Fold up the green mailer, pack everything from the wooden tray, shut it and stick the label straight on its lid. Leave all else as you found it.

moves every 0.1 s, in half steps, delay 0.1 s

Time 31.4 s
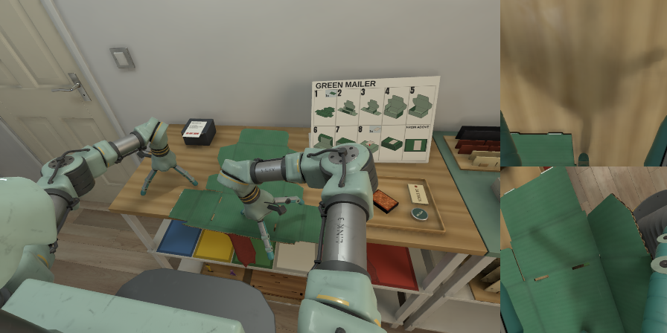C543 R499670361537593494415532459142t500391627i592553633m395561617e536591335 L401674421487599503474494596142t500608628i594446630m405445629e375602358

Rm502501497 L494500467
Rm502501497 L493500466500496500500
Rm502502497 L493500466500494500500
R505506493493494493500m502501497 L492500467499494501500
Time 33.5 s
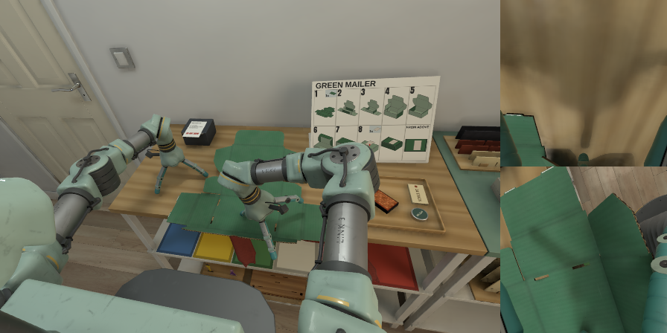C543 R499670361537593496417531453142t500391627i592553633m395561617e537591335 L409675427500600500463500593142t500608628i594446630m405445629e389604360

Rm502501497
Rm502501497
Rm502501497
Rm502501497 L506496495
R502508490492502491500m502501497 L537500490
R500508489491506487500m502501498 L571504486
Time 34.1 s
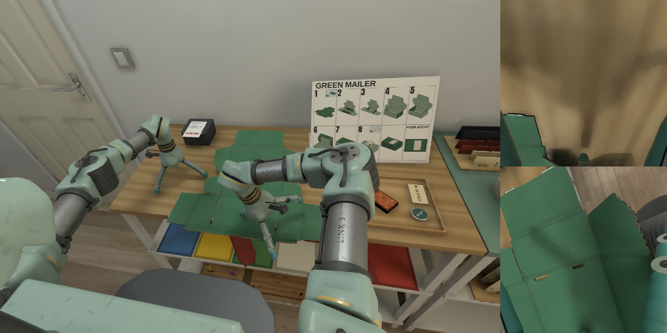C543 R499670361537593496417531454142t500391627i592553633m395561617e537591335 L410675427500600500463500593142t500608628i594446630m405445629e389604360

R499510490489508485500m502501498 L590506480
R499514490488506484500m502501498 L582502477500502500500
R500516492488504487500m501500498 L556498473499504493500
Rm501500498 L531494472496508484500
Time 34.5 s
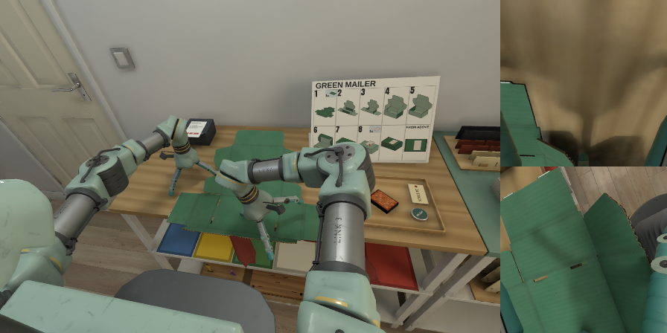C543 R498670360539592493416533457142t500391627i592553633m395561617e535591336 L425676424500600500464500593142t500608628i594446630m405445629e395605361

Rm501500498 L511486471495514477500
Rm501500498 L510480472498520474500
Rm501500498 L511480476500526476500m500496498
Rm502500498 L514486479501532480500
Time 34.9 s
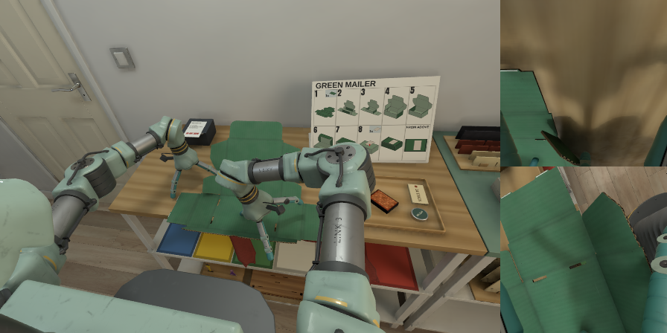C543 R498670360538592493415532457142t500391627i592553633m395561617e535591335 L428673420514599498472506596142t500608628i594446630m405449630e387605360

Rm502501498 L519486480502532485500m499494497
Rm502501498 L524484473503530492500
Rm502501498 L523484463504522499500m496492494
Rm502501498 L522486456503516503500m494490491
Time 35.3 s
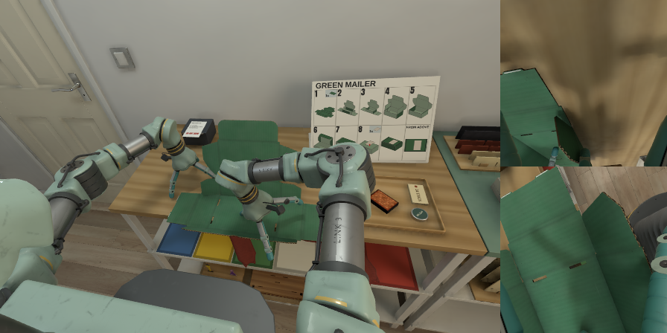C543 R498670360538592493415532457142t500391627i592553633m395561617e535591335 L430671416522597496489507599142t500608628i594446630m409451634e381606359

Rm502500498 L517488465m492489489
Rm502500498 Lm492489488
Rm502500498 Lm494491491
Rm502500498
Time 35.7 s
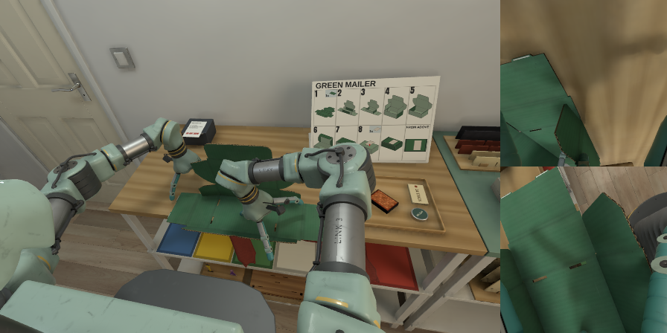C543 R498670360538592493415532457142t500391627i592553633m395561617e535591335 L432670411520598496493506600142t500608628i594446630m405445629e377605358

Rm502500498
R506518495491498484500m502500498
R509520495498492480500m502500498 Lm498495495
R511522498502488479500m502500498 Lm498496496
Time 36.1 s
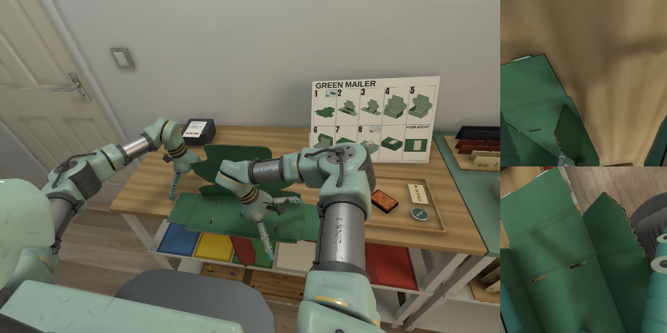C543 R498670360539592495416533457142t500391627i592553633m395561617e535591335 L432670411520598496493506600142t500608628i594446630m403443626e377605358

R513522502501484477500m502500498 Lm498496496
R512520508498482477500m502501498 Lm498496496
R514516512492480477500i505503494m502501498
R516514518488478478500i505502494m502501498
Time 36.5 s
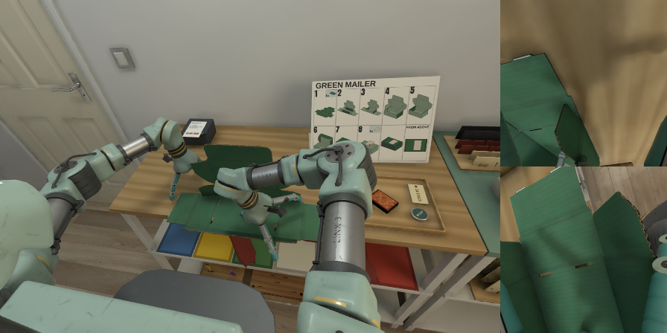C543 R499670362542590506422540452142t500391627i594555631m394560617e535590335 L432669411520598496493506600142t500608628i594446630m403444627e377605358

R519514521487476480500i504501495m503502498 Lm499496497
R517514522485476481500i503500495m503502498 L499500499
R517516522482476481500i502500496m503502498 L497500500
R512518516484482482500i501500495m503502498 Lm499497497
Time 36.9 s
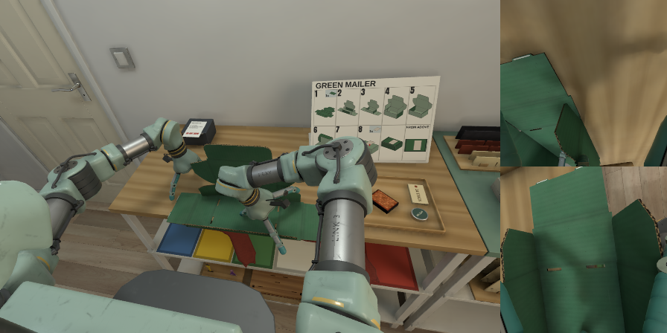C543 R501669366544589510431540440142t500391627i597556628m395560617e534587336 L432669411520598495493506600142t500608628i594446630m403444627e378605358

R510520507487490482500i503501493m503501498 L497500500
Ri504502491m503501498 Lm500497498
R507520496i505502489m502501498
Rt500499499i506503489m502501498
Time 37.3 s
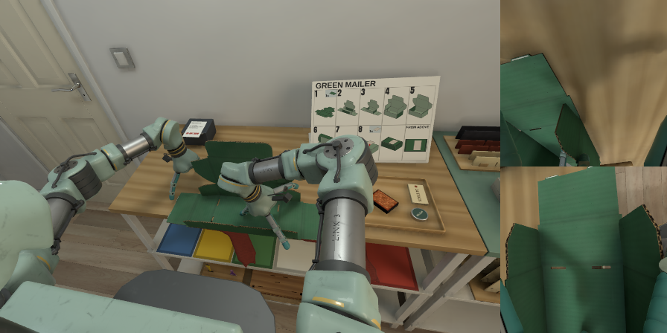C543 R502669368543590510435538435142t500391627i599557626m395561617e534587336 L432669412521598495493506600142t500608628i594446630m404446628e378605358

Ri506503488m502501498 Lm500495497
Ri505503489m502501498
Ri504503489m502500498
Ri503502490m502500498
